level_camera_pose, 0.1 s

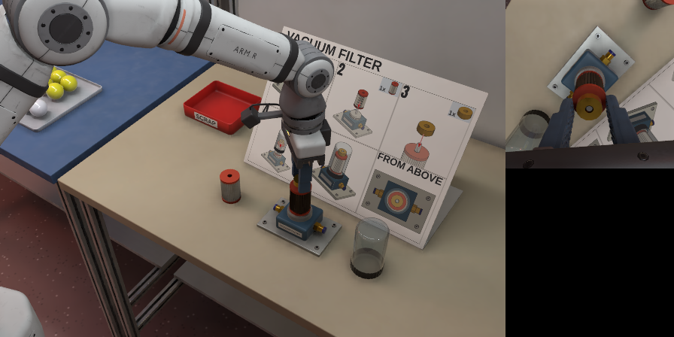R 65 669 715, 0 100 0, -19 0 98, 34. Base. Camera 799, -2 67 74, 100 3 0
R516667429500600500481500598034 B500500500

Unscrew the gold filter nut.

R516667429500600500531500595034
